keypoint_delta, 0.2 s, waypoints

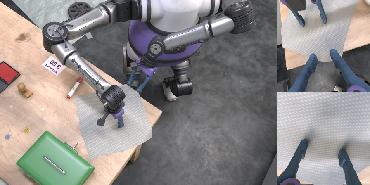R -41 1092 398, 0 100 0, -64 0 77, 80. L 50 1041 532, -38 82 -44, -76 0 65, 34. Camera 1108, 6 90 43, 100 -6 0

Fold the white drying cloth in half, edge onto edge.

R485503499508500513493500486 L499500499501501501501501501
